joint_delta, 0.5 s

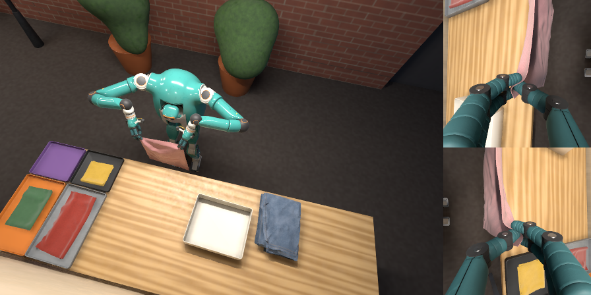R joints 67 68 -33 136 -100 84 -105, 396 -132 1084, 44 34 -83, 88 0 47, 0, tips 0 -3 145, 12 0 146, -12 6 147. L joints 67 75 -36 138 -97 78 -107, 391 149 1084, 44 -34 -83, -88 0 -47, 0, tips 0 4 145, 12 -1 146, -12 -5 147. Torso joints 486. Base. Camera 1098 512 2483, -48 -6 -87, -23 97 5

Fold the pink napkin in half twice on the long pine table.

R500500500499500500500500t500526483i500481489m500477487 L500500500500501501500500t500475484i500519489m500521489 B500500500
